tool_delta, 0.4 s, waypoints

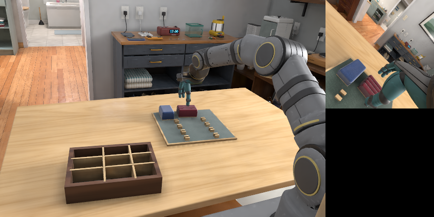R 110 417 961, 0 100 -1, -25 0 97, 65, tips 12 1 104, 18 78 106, 4 78 105. Base. Camera 503, 3 43 90, 100 -6 0

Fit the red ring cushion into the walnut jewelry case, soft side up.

R481517506499499510499t500501500i500499500m500501500 B500500500
